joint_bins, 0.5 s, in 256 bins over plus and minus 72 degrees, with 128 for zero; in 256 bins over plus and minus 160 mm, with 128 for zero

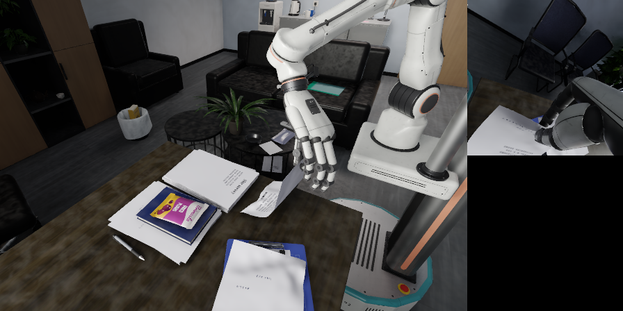R joints -51 15 98 -121 -85 85, 296 465 989, 14 8 -99, -90 42 -10, 39, tips 22 60 178, 24 80 179, 6 162 176, -18 149 170, -35 131 149. Torso joints 470. Camera 173 1021 1416, 42 -68 -60, -86 -51 -1

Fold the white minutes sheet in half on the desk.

124 127 137 129 139 122 45 128 128 128 128 128 128 128 128 128 127 135 128 127 135 127 128
